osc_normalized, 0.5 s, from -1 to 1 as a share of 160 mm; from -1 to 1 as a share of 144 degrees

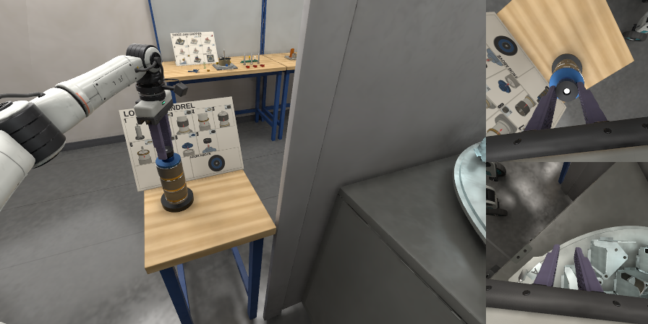R 490 -373 302, 20 16 -97, 98 -10 18, 29. L 568 492 214, 0 1 -100, -94 -33 0, 41. Base. Camera 149 37 588, 73 34 -59, 42 -91 0

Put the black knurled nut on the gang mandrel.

[0.000, 0.000, 0.000, 0.000, 0.000, 0.000, 0.54, -0.001, -0.001, -0.002, -0.002, 0.003, -0.395, 0.54, 0.000, 0.000, 0.000]
